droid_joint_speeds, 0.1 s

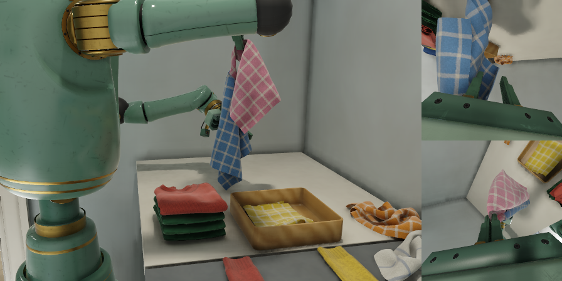R joints 100 42 -64 119 126 -127 2, 466 -162 1231, 47 8 -88, -79 -41 -46, 2. L joints 40 -4 -34 72 89 -75 -37, 507 -135 963, 7 -89 -45, 100 8 0, 38. Torso joints 378. Base. Camera -233 -977 1222, 58 78 -24, 81 -59 1

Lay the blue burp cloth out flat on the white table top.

[0.00, 0.00, 0.00, 0.00, 0.00, 0.00, 0.00, 1.00, -0.01, 0.00, 0.00, 0.01, 0.00, 0.00, 0.00, 0.76, 0.000, 0.000, 0.000, 0.00]
